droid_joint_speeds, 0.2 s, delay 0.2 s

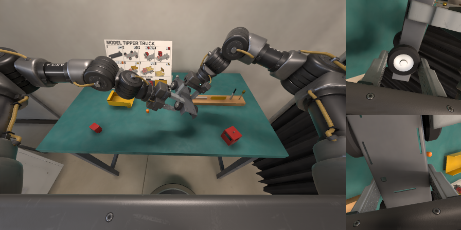R joints 91 26 -80 92 -70 18 153, 545 -52 145, -8 57 -82, -12 81 57, 70. L joints 96 33 -98 122 -29 -4 5, 468 -19 172, 12 -81 -58, 8 -57 82, 49. Torso joints 707. Base. Head 0 52. Camera 126 0 536, 62 0 -79, 0 -100 0

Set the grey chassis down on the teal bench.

[0.00, 0.00, 0.00, 0.00, 0.00, 0.00, 0.00, 0.46, 0.00, 0.01, 0.00, 0.00, 0.00, 0.01, 0.00, 0.64, 0.000, 0.000, 0.000, 0.00, 0.00, 0.00]
